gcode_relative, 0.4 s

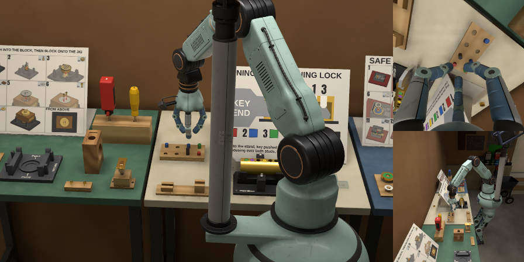R 434 320 106, 0 -1 -100, 100 1 0, 25, tips 0 -20 147, 17 10 147, -18 10 146. Base. Camera -1268 193 1163, 85 5 -53, 7 -100 1

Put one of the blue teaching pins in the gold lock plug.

G91 G1 X33.4 Y61.5 Z-30.5 A0.0 B0.0 C0.0 S24.7
